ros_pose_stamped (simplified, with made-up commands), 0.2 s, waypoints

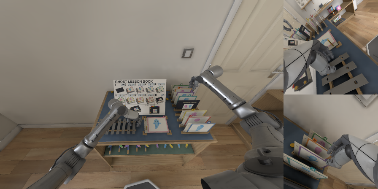R 681 -575 976, 0 0 -100, 98 -18 0, 18, tips 16 33 134, 25 68 136, 7 68 135, -11 69 131. L 526 -43 827, 0 0 -100, 18 98 0, 29, tips 15 -28 134, 25 -73 135, 7 -74 135, -11 -43 71. Base. Head -12 41. Camera 138 -20 1476, 73 -15 -67, -20 -98 0
right_pose: {position: {x: 0.6810, y: -0.5754, z: 0.9762}, orientation: {x: 0.769, y: 0.639, z: 0.003, w: 0.000}}
right_gripper: {position: 0.0183}
right_thumb: {thumb_x: 0.0157, thumb_y: 0.0331, thumb_z: 0.1342}
right_index: {index_x: 0.0247, index_y: 0.0677, index_z: 0.1357}
right_middle: {middle_x: 0.0067, middle_y: 0.0675, middle_z: 0.1351}
right_ring: {ring_x: -0.0110, ring_y: 0.0686, ring_z: 0.1310}
left_pose: {position: {x: 0.5260, y: -0.0428, z: 0.8269}, orientation: {x: 0.092, y: 0.996, z: -0.002, w: 0.002}}
left_gripper: {position: 0.0292}
left_thumb: {thumb_x: 0.0148, thumb_y: -0.0281, thumb_z: 0.1343}
left_index: {index_x: 0.0255, index_y: -0.0733, index_z: 0.1350}
left_middle: {middle_x: 0.0067, middle_y: -0.0737, middle_z: 0.1353}
left_ring: {ring_x: -0.0109, ring_y: -0.0435, ring_z: 0.0714}
base: {forward: 0.0000, left: 0.0000, turn_left: 0.000}
head: {pan: -0.205, tilt: 0.724}

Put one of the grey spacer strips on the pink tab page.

right_pose: {position: {x: 0.6810, y: -0.5754, z: 0.9763}, orientation: {x: 0.769, y: 0.639, z: 0.003, w: 0.000}}
right_gripper: {position: 0.0182}
right_thumb: {thumb_x: 0.0157, thumb_y: 0.0330, thumb_z: 0.1343}
right_index: {index_x: 0.0247, index_y: 0.0678, index_z: 0.1357}
right_middle: {middle_x: 0.0067, middle_y: 0.0678, middle_z: 0.1348}
right_ring: {ring_x: -0.0110, ring_y: 0.0684, ring_z: 0.1310}
left_pose: {position: {x: 0.5259, y: -0.0434, z: 0.8243}, orientation: {x: 0.092, y: 0.996, z: -0.002, w: 0.002}}
left_gripper: {position: 0.0289}
left_thumb: {thumb_x: 0.0148, thumb_y: -0.0281, thumb_z: 0.1341}
left_index: {index_x: 0.0254, index_y: -0.0736, index_z: 0.1358}
left_middle: {middle_x: 0.0067, middle_y: -0.0738, middle_z: 0.1353}
left_ring: {ring_x: -0.0109, ring_y: -0.0431, ring_z: 0.0711}
